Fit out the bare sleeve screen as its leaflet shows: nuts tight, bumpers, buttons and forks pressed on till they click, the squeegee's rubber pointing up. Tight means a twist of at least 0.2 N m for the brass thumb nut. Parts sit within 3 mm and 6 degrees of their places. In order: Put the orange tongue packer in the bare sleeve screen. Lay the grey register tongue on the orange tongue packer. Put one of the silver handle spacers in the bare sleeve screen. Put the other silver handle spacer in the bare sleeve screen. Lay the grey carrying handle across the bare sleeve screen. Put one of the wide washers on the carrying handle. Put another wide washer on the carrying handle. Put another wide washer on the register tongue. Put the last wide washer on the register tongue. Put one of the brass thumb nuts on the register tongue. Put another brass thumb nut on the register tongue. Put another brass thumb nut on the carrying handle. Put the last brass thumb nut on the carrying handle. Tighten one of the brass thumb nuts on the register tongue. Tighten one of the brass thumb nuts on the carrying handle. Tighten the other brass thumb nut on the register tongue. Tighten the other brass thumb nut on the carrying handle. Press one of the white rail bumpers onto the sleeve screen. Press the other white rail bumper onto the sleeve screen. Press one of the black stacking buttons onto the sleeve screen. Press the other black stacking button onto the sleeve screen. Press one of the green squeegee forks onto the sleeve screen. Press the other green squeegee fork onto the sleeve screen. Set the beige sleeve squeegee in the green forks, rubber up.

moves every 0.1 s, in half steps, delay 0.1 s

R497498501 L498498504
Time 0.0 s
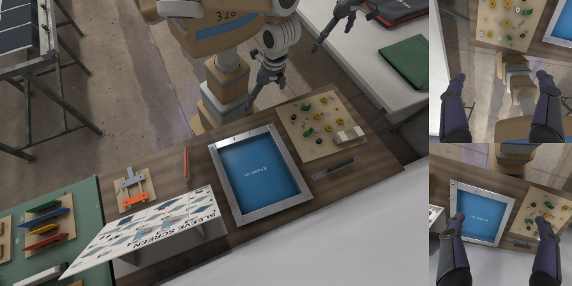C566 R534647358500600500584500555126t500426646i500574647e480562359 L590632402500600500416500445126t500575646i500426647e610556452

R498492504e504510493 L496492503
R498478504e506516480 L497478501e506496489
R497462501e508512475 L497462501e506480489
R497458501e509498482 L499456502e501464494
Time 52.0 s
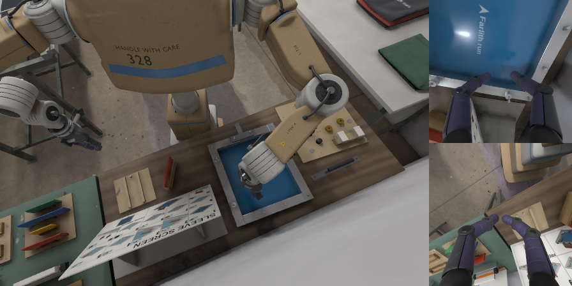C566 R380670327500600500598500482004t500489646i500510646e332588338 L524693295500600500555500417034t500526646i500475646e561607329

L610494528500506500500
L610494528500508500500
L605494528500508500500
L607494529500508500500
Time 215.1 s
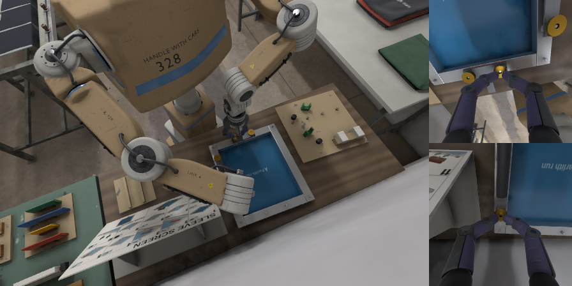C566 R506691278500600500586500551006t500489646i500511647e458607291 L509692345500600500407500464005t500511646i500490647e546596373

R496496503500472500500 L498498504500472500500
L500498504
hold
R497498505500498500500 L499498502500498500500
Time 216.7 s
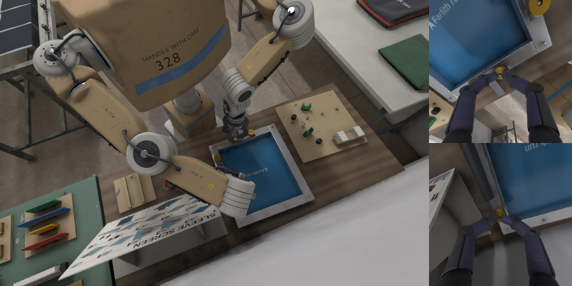C566 R507692278499600500597501475005t500487647i500508645e460608295 L509693345500600499408501540005t500510645i500489646e544592372

R494502503500576500500i500504503 L498504504502578501500
R494492503t500504499 L498494504t500503502
R496492503500472500500i500505503 L497494505500472500500i500501501
R496492503500422500500 L497494505498420499500t500501500
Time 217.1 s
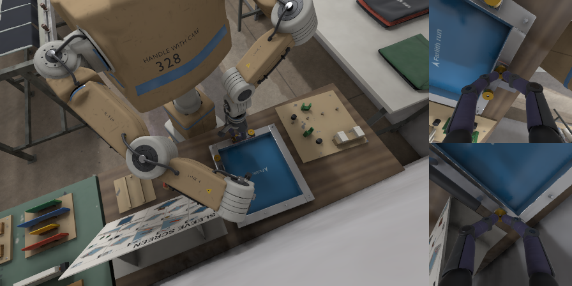C566 R506691278499600500589501454004t500490646i500510648e459609294 L510693345500600500421500561006t500512647i500490648e543589371

R496494507500396500500t500500499i500503501 L498496504498394499500t500499499i500500499
R496496507500390500500t500498500i500501500 L500498504500390500500
R495496504502388501500i500498498 L498498504500390500500
R495496504502390501500 L499498502500392500500
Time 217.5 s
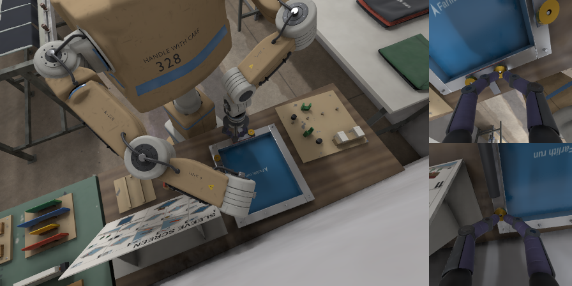C566 R506691278499600500595501532007t500489646i500513648e459607293 L509692345500600500401500485005t500511646i500490647e546595373

R495496504500390500500 L501498503500388500500
R495498504500394500500i500499499 L501498503499392497500
R495506504500426500500 L498506504501426498500
R497514505500474500500 L498518504500476500500
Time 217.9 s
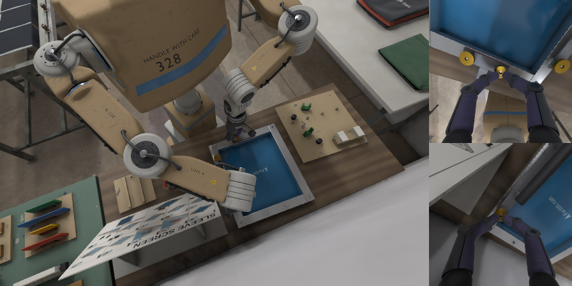C566 R506691278499600500552501585005t500489646i500511647e459606293 L510693345500600500434500425005t500511646i500490647e547599374

R496514503500532500500 L498516504500532500500
R495512502500582500500 L500514504500582500500
R496512503500606500500t500501500i500502502 L501514503502606501500
R496510503500614500500 L501514503503614499500
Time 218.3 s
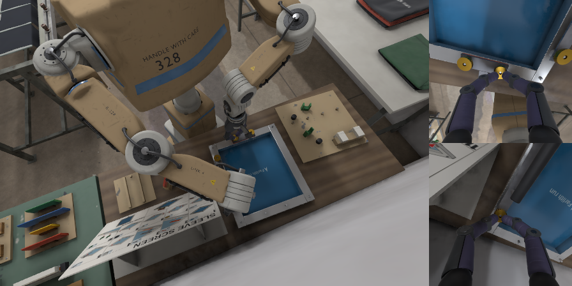C566 R507692278500600500583500555005t500488646i500509645e460607294 L509693345500600500408500460005t500511645i500489646e546597373

R496510503499614502500t500502500i500502503 L501514503501612498500
R496510503499614502500i500503503 L501514503500612500500t500501502
R496510503500614500500 L499514502502614501500i500501501
R494510503500612500500t500503500i500504503 L499512502502612501500
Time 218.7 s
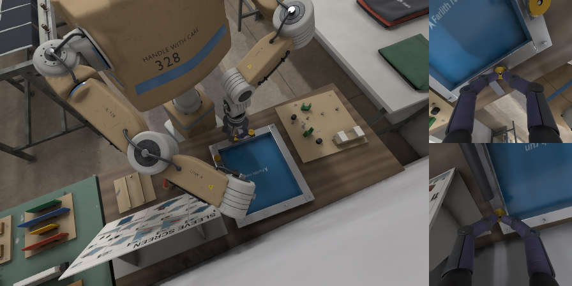C566 R507692278499600500597501475004t500487646i500508645e460609295 L509693346500600500409500541005t500510645i500489646e544592371

R495502504500576500500i500505503 L499504502500576500500i500501502
R495492504500528500500t500504499 L498496504t500502502
R495490504500472500500i500505503 L500494504500472500500
R495492504501422498500i500505503 L500494504500420500500t500502501
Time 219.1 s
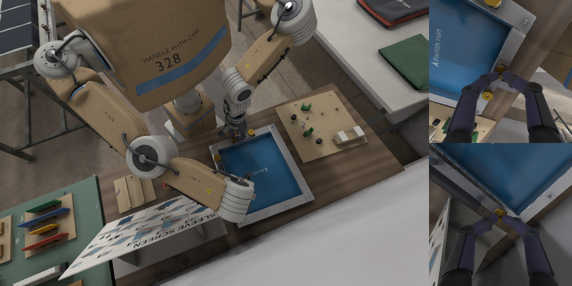C566 R506691278499600500586501448005t500489647i500511647e460609294 L509693345500600500425500566005t500511647i500490648e543589371

R497494505501396498500t500500499i500501500 L498496504498396499500t500500499i500500499
R497496505500388500500t500498500 L498496504498388499500i500500499
R495498504500388500500i500498498 L498498504500388500500t500499499
R495496504500388500500 L500498504500388500500
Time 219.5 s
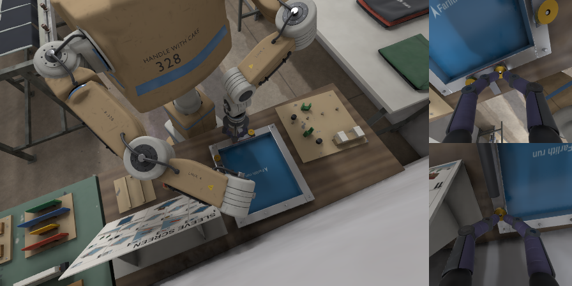C566 R507691278500600500598500522006t500490645i500512648e459608293 L509692345500600500400500495005t500512646i500490647e545593372

R495496504500388500500i500498499 L500498504501388498500
R497498505500392500500 L499500502501394498500
R495506504500426500500 L499508502498426499500
R497514505 L499516502498474499500
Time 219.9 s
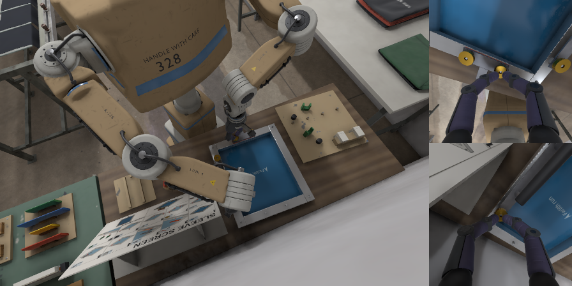C566 R506692278500600500550500587005t500489646i500510647e458606292 L509693345500600500436500423005t500511646i500490647e547600374

R496514503499532502500 L500516504500530500500
R496514503499582502500 L500516504503582499500
R496514503500608500500t500500501i500501501 L500514504503608499500
R496514503500614500500 L500514504502614501500
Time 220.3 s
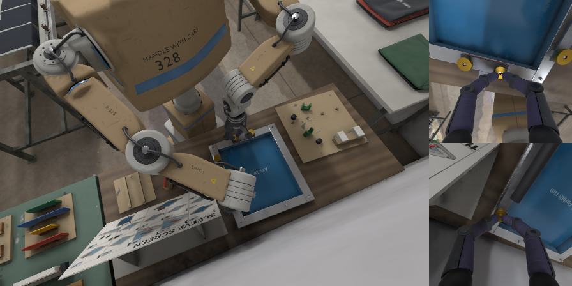C566 R506692278500600499577501564004t500489645i500510646e460606294 L509693345501600500413500450005t500510645i500489646e546599373

R496514503500614500500 L500514504502614501500t500501501
R496514503500614500500 L501514503500614500500
R496514503501616498500 L501514503500616500500
R496512503501610498500i500502501 L499514502503610499500
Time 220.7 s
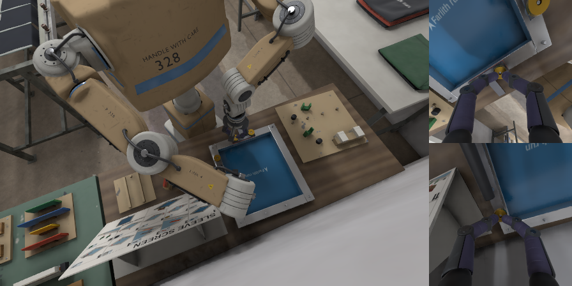C566 R506692278499600499599501486004t500489646i500510646e460608295 L509693346500600499405500531005t500510645i500489646e545593372

R498504504500578500500t500500501 L499506502503578499500t500502502
R498494504500532500500i500502502 L498496504500532500500
R498492504501472498500 L498492504500472500500i500501501
R495492504501422498500i500501501 L498494504500420500500
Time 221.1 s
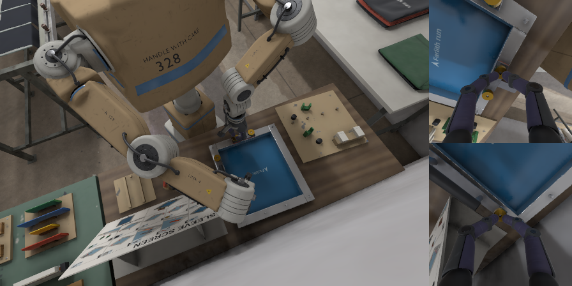C566 R507692278499600500586501449006t500489646i500511647e460609295 L510693345500600500424500565006t500511647i500490647e543589371

R495494506500398500500i500500499 L497496505498396499500t500500499i500500499
R496496507500388500500i500499499 L499496506498390499500t500499499i500500499
R497496505500390500500 L500498504498390499500
R496496503500394500500 L499500502500394500500i500499500
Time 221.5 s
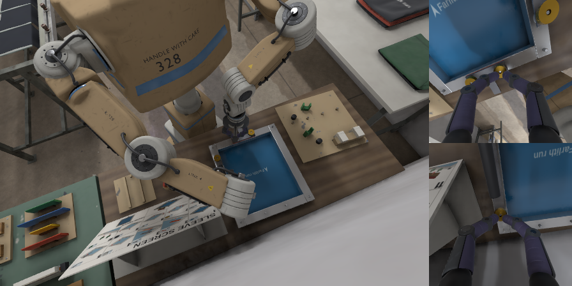C566 R506691278499600500595501532005t500489647i500511647e459608293 L509692346500600500401500485005t500512646i500490646e546595373

R496496503500426500500 L501498503500426500500
R495496504500470500500 L501498503501468498500
R497496505500494500500
R495498504
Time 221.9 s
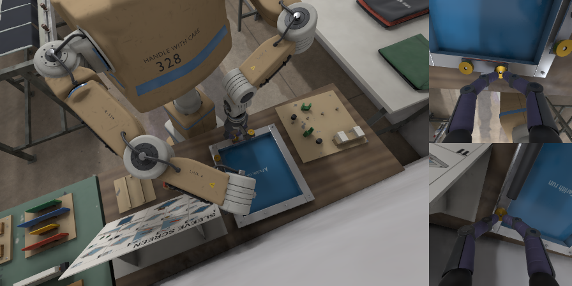C566 R506691278499600500579501562005t500489647i500511647e459607293 L509693346500600501412501452006t500511646i500489646e546597373

R495498504500498500500 L499498502498498499500
R495498504500464500500 L499498502498464499500
R497496505500422500500 L500498504500422500500
R497504505500434500500 L500506504499434502500
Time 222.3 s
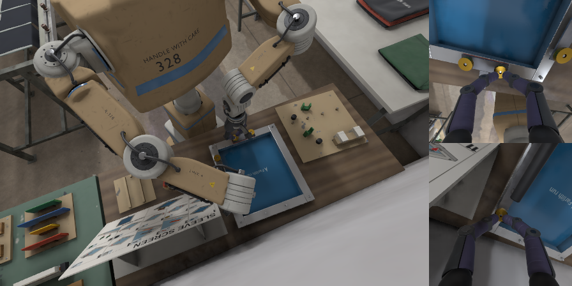C566 R506691278500600500558500582005t500489647i500511647e459606292 L509693346501600501430501429006t500511646i500489646e547599374

R497514505 L499516502497476501500
R495514504500532500500 L499514502498532499500
R494512503500582500500t500501499 L501514503500582500500
R494512503500606500500 L501514503501606498500i500501501
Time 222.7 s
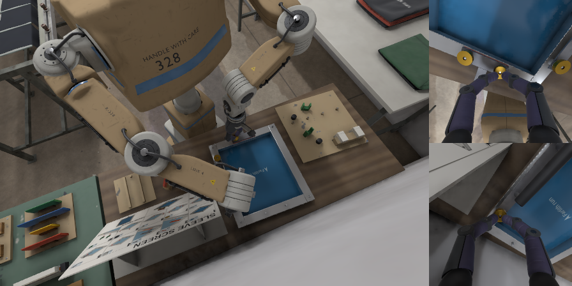C566 R507692278500600500570500571005t500488647i500510646e459607293 L509693345500600499418499442005t500510645i500489646e547599374

R494512503502612501500t500502499 L501512503501614498500
R494512503502612501500i500502502 L501512503501614498500t500502502
R494510503500614500500t500503499 L501512503500614500500
R495510506500614500500 L499512502500612500500t500503502i500501502
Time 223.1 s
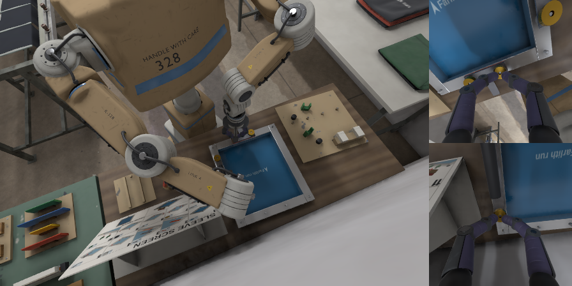C566 R507692278500600500600500506006t500487646i500510645e459609294 L509693346500600499401500512004t500510645i500489646e545594372

R495510506502610501500 L499512502501610498500
R495502504502576501500i500502503 L499504502501576498500i500501502
R495492504t500504499i500503503 L499494502t500503502
R495490504500472500500 L496492503499472502500
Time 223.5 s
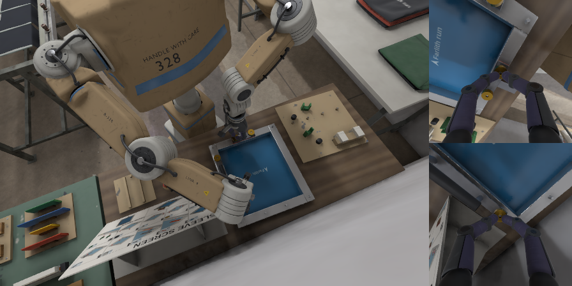C566 R506692278500600500584500446005t500488646i500510647e459610293 L510693345500600500427501568005t500512647i500491647e543589371

R495492504500420500500 L498494504499420502500i500499500
R496494507500396500500t500499501i500500499 L497496505500396500500t500499499
R496494507500388500500i500499499 L500498504500388500500t500498499i500499499
R497496505500390500500 L498498504500390500500
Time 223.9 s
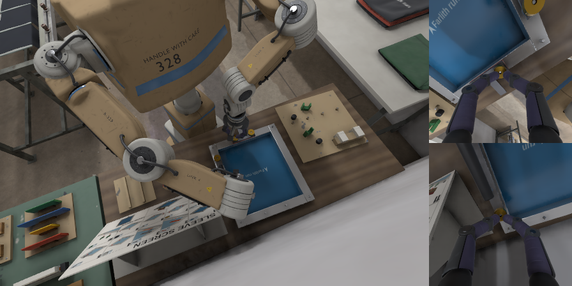C566 R506691278500600500599500513005t500490646i500511647e458608292 L509693345500600500400500505006t500512647i500490647e545593372

R495498504500390500500t500499500 L499498502500390500500
R495496504500390500500 L501498503500390500500
R497496505500392500500 L501498503500392500500
R497506505500426500500 L498508504500426500500
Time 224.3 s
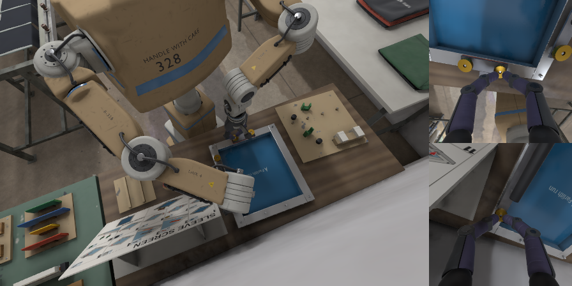C566 R506691278500600500558500581005t500489646i500511647e458606292 L509692345500600500428499430005t500511646i500489647e547599374

R498516504 L498518504
R496514503500532500500 L498514504498532499500
R496514503500582500500 L501514503501582498500
R496514503500608500500 L501514503501608498500
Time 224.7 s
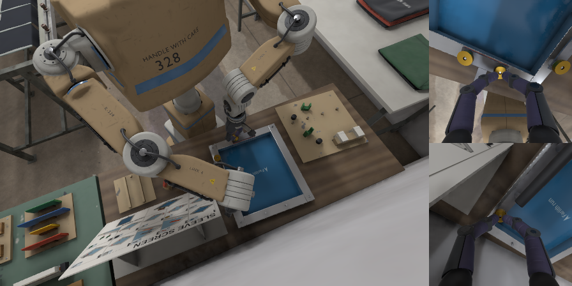C566 R506692278500600500570500572005t500489646i500511646e459607293 L509693345500600499419500442005t500510646i500489646e547599374

R496514503500614500500 L501514503501614498500i500501501
R496514503502614501500 L501514503501614498500t500501501
R496514503502616501500 L501514503502614501500
R496512503500616500500t500500501 L499514502502616501500t500502501
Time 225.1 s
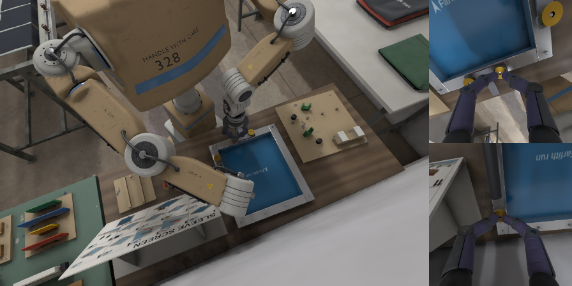C566 R506692278500600500600500507005t500489646i500510646e459608294 L509693346500600499401500511005t500510645i500489646e545595372

R494512503500612500500 L499512502501612498500
R495504504501578498500 L499504502500578500500
R496494503501530498500 L498494504500530500500i500501501
R496492503500470500500t500499501 L498492504500472500500
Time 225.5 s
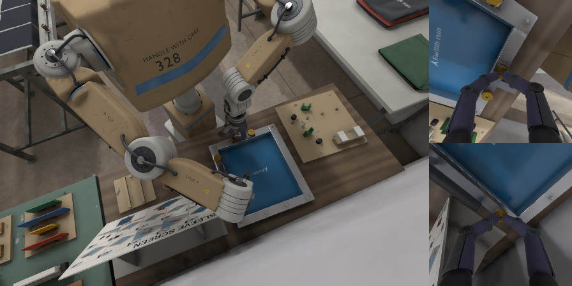C566 R506692278500600500584500445005t500489646i500511647e458610293 L510693345500600500427500568005t500512646i500490647e543589371

R495492504500420500500 L496492503500420500500
R495494506500396500500 L497496505500396500500t500499500i500499500
R495494506500390500500t500500499 L500498504498388499500
R497496505500388500500 L498498504498388499500
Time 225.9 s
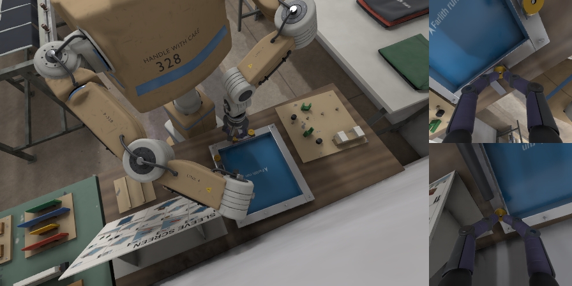C566 R506691278500600500600500502006t500489647i500511647e458609292 L509693345500600500401500515005t500512646i500490647e545592372

R498498504500390500500 L499498502500390500500
R497496505500390500500 L501498503500390500500
R497496505500392500500 L500500504500392500500
R495506504500428500500 L498508504500428500500
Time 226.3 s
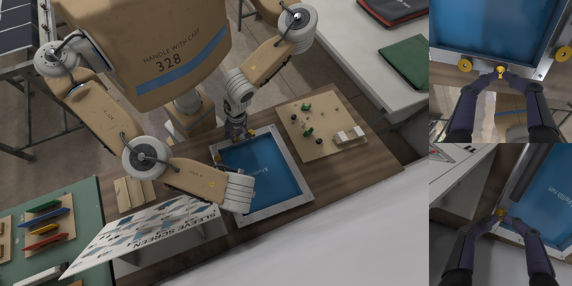C566 R506691278500600500558500581006t500489646i500511647e458606292 L509693345500600499428500430005t500511646i500489647e547599374

R495516504500472500500 L499516502500472500500
R495514504500532500500 L499514502500532500500
R496514503500584500500 L501514503500582500500
R496514503500608500500 L501514503500608500500i500501500
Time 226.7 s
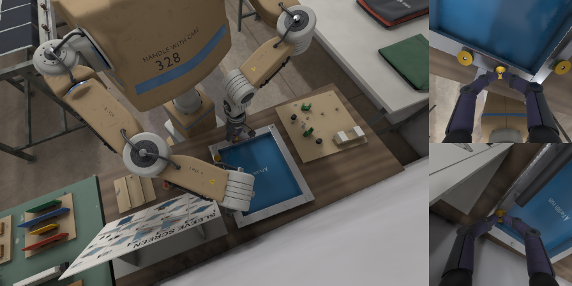C566 R506692278500600500570500571005t500488645i500510646e459607293 L509693345500600499418500442005t500510646i500489646e547599374

R496512503502612501500t500501501 L499514502501614498500
R495512502502616501500 L499514502501616498500t500501501
R495512504502616501500 L501514503500614500500t500502501i500502501
R495514504500616500500 L501512503500616500500
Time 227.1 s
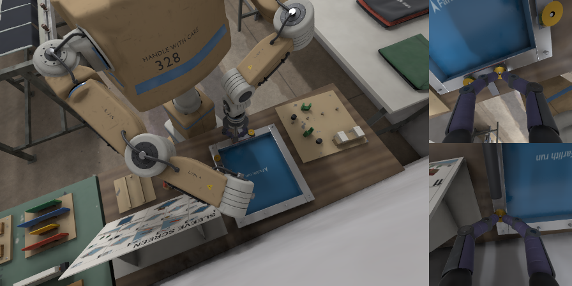C566 R506692278500600500600500507005t500489646i500511646e459608294 L509694345500600499401500510005t500509645i500488646e545595372

R495512504500612500500 L499512502500612500500t500503502
R496504503500578500500t500500501 L499504502500578500500
R496494503 L497494501
R495492504500472500500 L498492504500472500500
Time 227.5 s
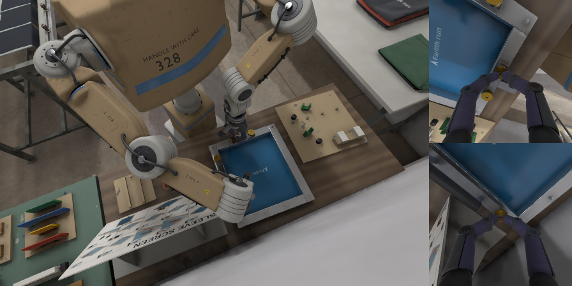C566 R506692278500600500584500446005t500489646i500511647e459610294 L510693345500600499427500568005t500511646i500490647e543589371

R495492504500422500500 L497494505500422500500
R495494504501398498500 L497496505500398500500t500499500
R495494504501388498500t500500499 L498496504500388500500t500499499i500499500
R497496505500388500500 L498498504500388500500
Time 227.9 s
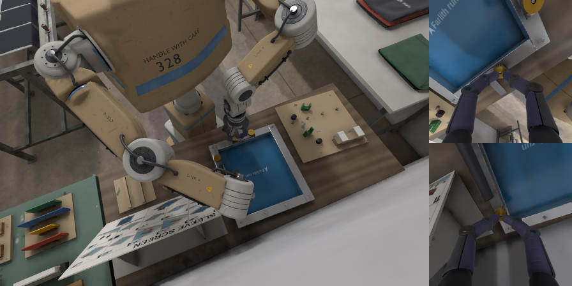C566 R506691278500600500600500502005t500489647i500511647e458609292 L509693345500600500401500516005t500512647i500490647e545592372

R497498505500394500500 L501498503500392500500
R497496505500426500500 L501498503500426500500
L499498502498472499500
R495496504500496500500 L498498504
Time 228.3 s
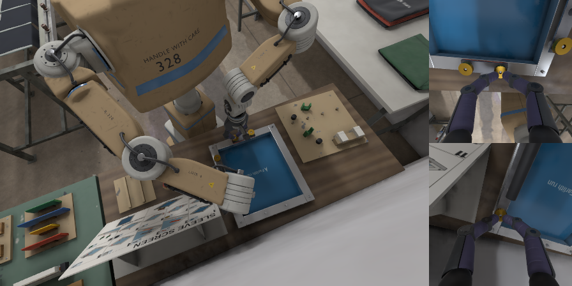C566 R506691278500600500579500561005t500489646i500511647e458607292 L509693345500600499412499453006t500511646i500489647e547597373

R495498504
R495498504500496500500 L499498502500498500500
R497498505500462500500 L499498502500462500500
R498498504500422500500 L499500502500422500500
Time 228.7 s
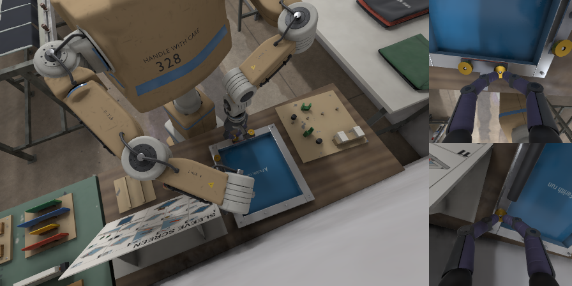C566 R506691278500600501576499565005t500489646i500511647e458607292 L509693345500600499414499450006t500511646i500489647e547597373

R498506504498432499500 L501508503502432501500
R498514504 L500518504503472499500
R496514503497532501500 L498516504501532498500
R495514502499582502500 L496514503502582501500
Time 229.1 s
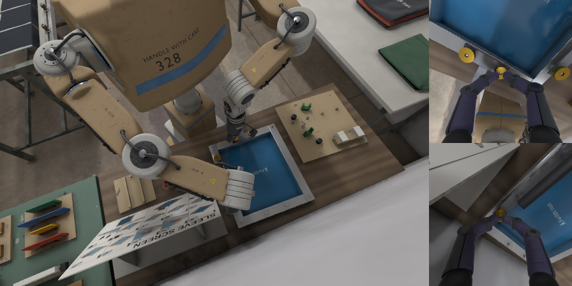C566 R507692278501600500550500587005t500489645i500510646e458606292 L509694345501600500436500423006t500512646i500490645e547601374

R495514502500608500500t500500501 L497512501502608501500t500498500
R495514502500612500500 L496512503501612503500
R495514502501616498500 L496512503501616503500
R495514502501616498500 L498512504500616500500i500500502
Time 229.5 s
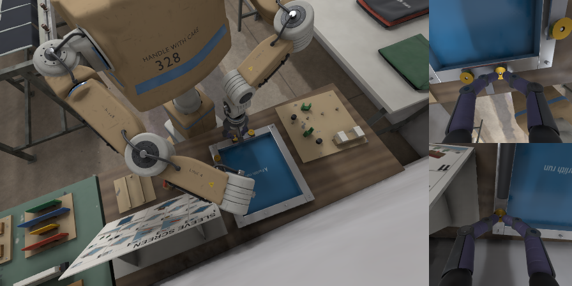C566 R507692278500600499599500517005t500489646i500510646e459608294 L509694345500600501400500501006t500511646i500489645e544595372

R495514504502612501500 L498512504500612500500i500500503
R495512504502610501500 L498512504501610503500
R495504504500578500500 L496504503501578503500
R495494504t500499501 L496494503
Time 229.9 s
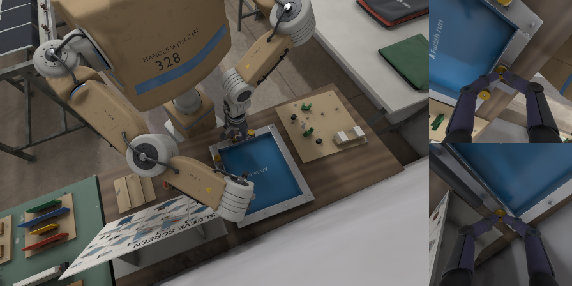C566 R506692278499600500585500448004t500490646i500511646e460610294 L510694345500600500425500566005t500512647i500490646e542589371

R495492504501472498500t500499501 L495492504500472500500
R495492504501422498500 L495494504500422500500
R495494504500396500500 L497496505500396500500i500500499
R495496504500388500500 L500498504500388500500
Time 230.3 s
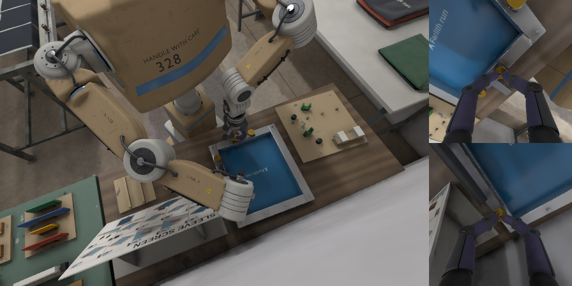C566 R506692278500600500600500491006t500489647i500511647e458609293 L509693345500600500403500526005t500511646i500489648e544592372

R497496505500388500500t500500499 L501498503500388500500t500501500
R497496505500392500500 L499498502500392500500
R495504504500426500500 L499508502501426498500
R496516503 L498518504
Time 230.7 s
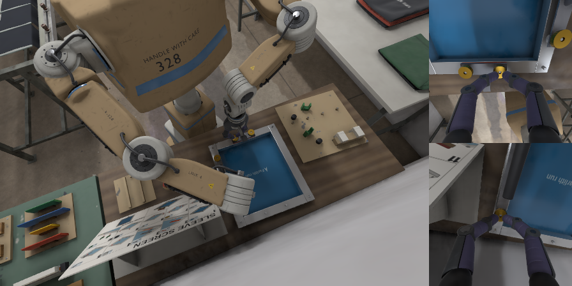C566 R506692278500600500580500560005t500489646i500511647e458607292 L509694345500600501411500455005t500512646i500490646e546598373

R495514504500532500500 L498514504498532499500
R495512502499584502500i500501501 L496514503499582502500t500499500
R495512502499608502500t500502500 L496512503502608501500
R494512503500612500500t500503500i500502502 L498512504502614501500
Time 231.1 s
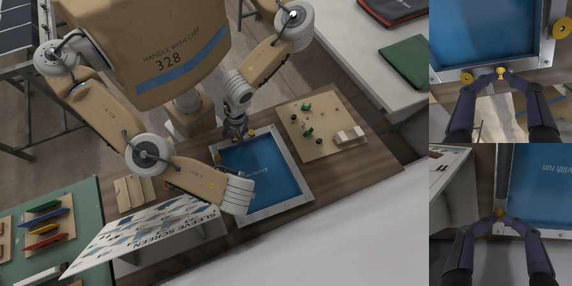C566 R507692278500600500599500517006t500487646i500509645e460608294 L509694345501600500400501500006t500512646i500490645e544595372

R494512503500614500500 L498512504501614503500t500499500
R494510503500614500500t500503500 L498512504501612503500i500500502
R495502504500580500500i500502502 L496504503500580500500
R496492507t500503499i500503502 L496492503500534500500i500499503
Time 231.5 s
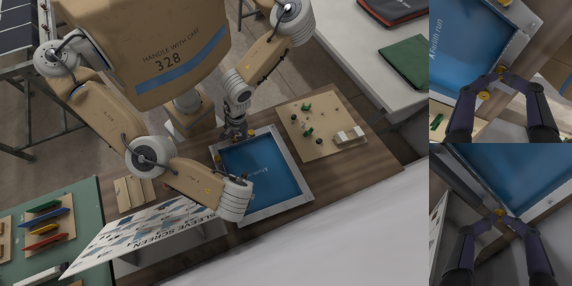C566 R506692278500600499585500448005t500488647i500509646e459610294 L509694345501600500425500566005t500512646i500490646e542589371

R497490505500510500500t500503499i500503502 L496490503
R497492505500504500500t500503499
Rt500501500i500500499 Li500501499
Rt500499500i500499499
